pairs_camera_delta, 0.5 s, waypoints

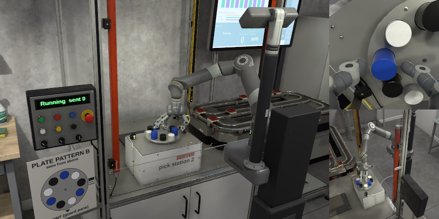R 64 119 1924, -3 93 36, -100 -5 6, 56, tips 0 -41 176, 30 125 157, 0 38 178, -30 124 157. Base. Camera 1833, 3 -93 -36

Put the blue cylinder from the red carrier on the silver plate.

position x=+1 y=-33 z=-14 rotation rx=+0.0 ry=+0.0 rz=-0.1 grip=+75 thumb thumb_x=+0 thumb_y=-38 thumb_z=+0 index index_x=+0 index_y=+0 index_z=+0 middle middle_x=+0 middle_y=+41 middle_z=+0 ring ring_x=+0 ring_y=+0 ring_z=+0 | base forward=+0 left=+0 turn_left=+0.1
